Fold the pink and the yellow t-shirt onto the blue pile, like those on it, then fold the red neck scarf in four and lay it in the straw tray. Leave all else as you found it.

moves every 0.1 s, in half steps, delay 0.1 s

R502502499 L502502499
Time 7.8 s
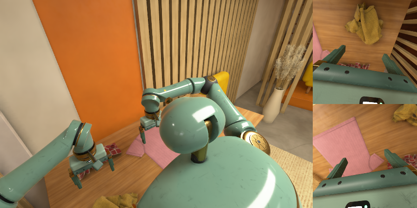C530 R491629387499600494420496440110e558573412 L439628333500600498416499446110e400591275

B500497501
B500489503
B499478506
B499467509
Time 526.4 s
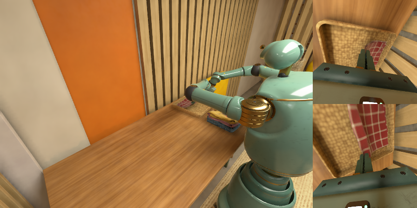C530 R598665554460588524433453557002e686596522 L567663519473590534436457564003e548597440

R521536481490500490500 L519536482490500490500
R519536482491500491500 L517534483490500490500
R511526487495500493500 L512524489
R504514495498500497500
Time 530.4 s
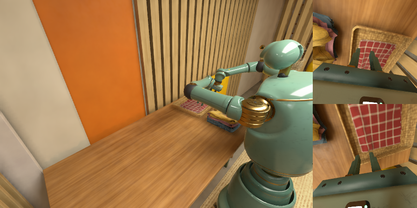C530 R611659542472595512427471562028e693588523 L578657507485597521431474568028e546592438

hold
hold
R503478500502502499514 L498478494497504502514
R507448500503504498528 L498446487496508505528
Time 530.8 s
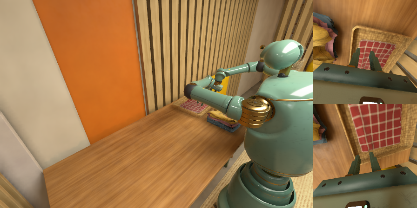C530 R612658542473595512427471562032e693588523 L578656507485597521432474568033e546592438

R513438498505506497500 L496436481497508507500
R518442497505506497514 L493440476496506505514
R518446497504504495500 L489446474496506505500
R519444496505504497510 L489448471497508507510
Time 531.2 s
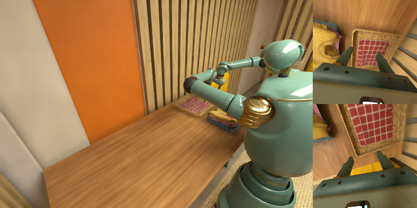C530 R615643542475595517429470564070e696580522 L577640503482596520437473573070e544582436

R524444495503506500500 L490452465499510506500
R528444495501508502511 L487452460499512506510
R535446490500508503500e537464486 L481454452499514506500e488478479
R542448487500508503509 L477456443498514504510
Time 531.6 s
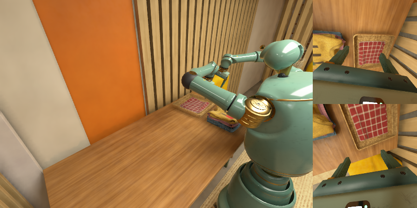C530 R621626540475595520433468567091e703569519 L573626493479595521446471579090e539572428

R550446484502506503500e524486493 L474458435498514504500e472450436
R556446482502506503510e556478482 L471458428499514506510
R562450483501508504500 L472464422499514506500
R560454484500508503500 L472470419499512506500
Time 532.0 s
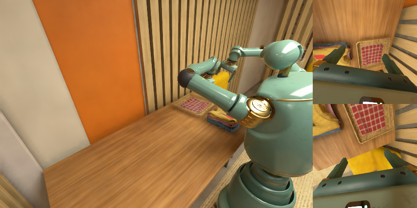C530 R632614538474594523437466570110e712566517 L568616480478595523455469584110e534564417

R537476491498504501500 L481488449
L493504483498502501500
hold
hold
